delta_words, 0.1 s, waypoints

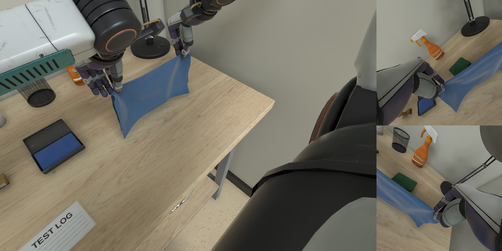R -20 308 517, 0 100 0, -70 0 72, 0, tips 16 40 122, 21 53 121, 4 50 123, -12 48 119, -28 75 108. L -172 307 364, 0 100 0, 70 0 -71, 0, tips 18 -45 122, 21 -59 122, 4 -49 124, -12 -48 120, -28 -50 106. Camera 457, 0 78 63, 100 0 0

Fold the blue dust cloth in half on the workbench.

R left 3 down 1 tipaway 0 open 1t500511496i499493497m500497498r500500500l500500500 L left 2 down 1 cw 1t499490496i500503499m501504497r500499500l500499500
